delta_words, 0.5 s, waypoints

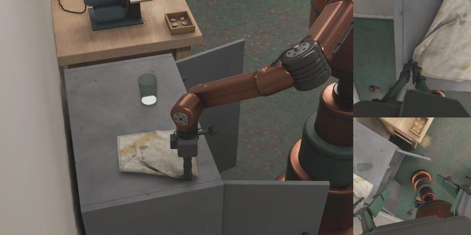R 166 851 1801, 0 100 0, 53 0 85, 138. L 3 1256 1137, 0 100 0, -1 0 100, 5. Camera 2177, -2 67 75, 100 3 0

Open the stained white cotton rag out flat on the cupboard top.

R right 0 L right 1 down 3 away 6 tipaway 0 close 5
